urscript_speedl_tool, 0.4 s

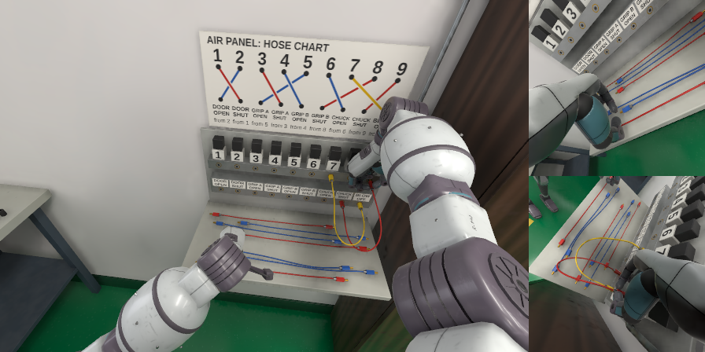R 361 494 574, 51 86 5, -85 49 22, 0, tips 24 45 134, 27 72 135, 9 56 78. L -73 655 411, -16 98 11, -1 11 -99, 3, tips 24 -42 133, 27 -75 136, 9 -55 92. Base. Camera 708, 3 63 78, 100 -4 0

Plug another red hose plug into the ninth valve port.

speedl(in_tool([0.000, 0.002, 0.004, 0.00, 0.00, 0.00]), a=5) # right
rq_move(254) # right
set_thumb([0.000, 0.000, 0.000]) # right
set_index([0.000, 0.000, 0.000]) # right
set_middle([0.000, 0.000, 0.000]) # right
speedl(in_tool([0.000, 0.000, 0.000, 0.00, 0.00, 0.00]), a=5) # left
rq_move(249) # left
set_thumb([0.000, 0.000, 0.000]) # left
set_index([0.000, 0.000, 0.000]) # left
set_middle([0.000, 0.000, 0.000]) # left
set_base([0.000, 0.000, 0.000])
